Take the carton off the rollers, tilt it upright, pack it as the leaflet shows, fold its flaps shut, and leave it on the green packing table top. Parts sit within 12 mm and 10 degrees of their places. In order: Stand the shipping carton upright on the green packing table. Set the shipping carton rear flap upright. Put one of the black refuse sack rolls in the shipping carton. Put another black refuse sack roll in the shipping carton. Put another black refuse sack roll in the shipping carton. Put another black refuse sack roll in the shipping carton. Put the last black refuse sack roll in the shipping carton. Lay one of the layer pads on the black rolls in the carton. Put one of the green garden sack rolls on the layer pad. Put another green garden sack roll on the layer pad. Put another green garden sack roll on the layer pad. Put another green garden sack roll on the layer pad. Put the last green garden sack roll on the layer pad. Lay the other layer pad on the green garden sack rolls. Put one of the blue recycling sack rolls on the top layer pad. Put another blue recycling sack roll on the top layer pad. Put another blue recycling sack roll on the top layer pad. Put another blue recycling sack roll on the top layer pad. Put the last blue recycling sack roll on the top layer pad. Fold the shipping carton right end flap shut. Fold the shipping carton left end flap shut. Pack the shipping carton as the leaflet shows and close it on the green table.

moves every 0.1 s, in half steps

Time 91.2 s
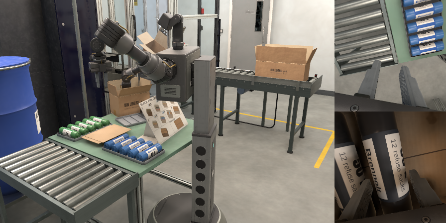C519 R412691848494599509584500554059e467590827 L413591635500600500589500545030e440519578

R505394498
R504384500500500500500
R504382500
R504384500
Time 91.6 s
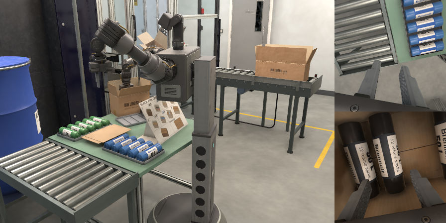C519 R413669848494599509584500554062e472574833 L413591634500600500589500545030e440519578

R506384496
R513388482498498499500
R523396464501496498500
R536412442501494498500e538434513
